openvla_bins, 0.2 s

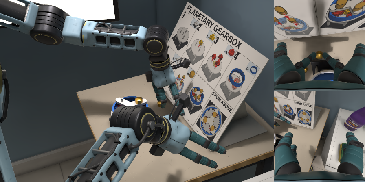R 129 114 841, 61 24 75, 63 43 -65, 112, tips 19 -74 127, 19 75 127, -19 74 127, -19 -74 127. L 94 28 1146, 18 77 61, 26 56 -79, 112, tips 19 92 115, 19 -86 120, -19 -15 131, -19 15 131. Base. Camera 763, -7 -80 -59

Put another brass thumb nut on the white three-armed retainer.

128 128 128 128 128 128 255 128 128 128 128 128 128 128 128 128 128 128 128 125 118 121 132 130 130 255 128 128 128 128 128 128 128 128 128 128 128 128 128 128 128
